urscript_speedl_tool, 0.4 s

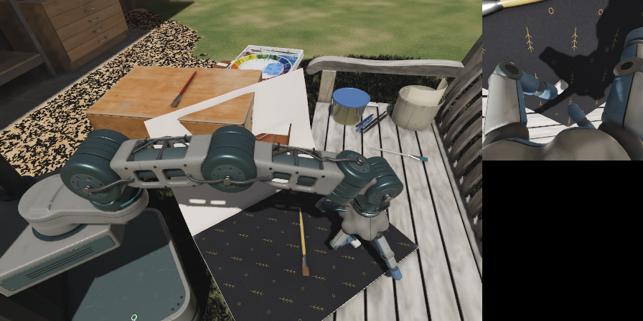R 267 662 377, 10 99 11, 86 -14 49, 28, tips 0 -24 128, 124 0 138, 0 24 127, -124 0 138. Camera 705, -4 69 72, 100 6 0

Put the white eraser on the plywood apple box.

speedl(in_tool([-0.003, -0.001, 0.026, -0.01, 0.00, -0.01]), a=5)
rq_move(209)
set_thumb([0.000, 0.000, 0.000])
set_index([0.000, 0.000, 0.000])
set_middle([0.000, 0.000, 0.000])
set_ring([0.000, 0.000, 0.000])
